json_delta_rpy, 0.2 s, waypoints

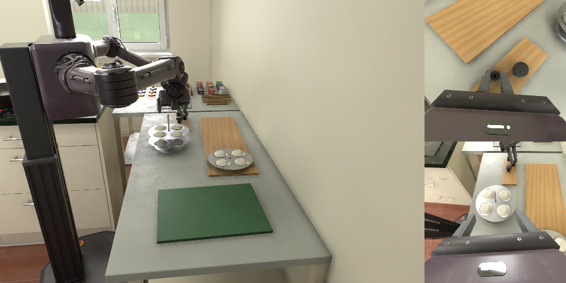R 404 -110 1073, 6 70 -71, 100 -9 0, 90. L 579 299 889, 27 -59 -76, -91 -42 0, 21. Base. Camera 112 -1256 1474, 34 84 -42, 93 -37 1

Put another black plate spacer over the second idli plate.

{"right": {"position": {"x": -0.1, "y": 0.0, "z": 0.0}}, "left": {"position": {"x": -0.2, "y": 0.0, "z": 3.0}, "grip": 0.10}, "base": {"forward": 0.0, "left": -0.1, "turn_left": 0.0}}
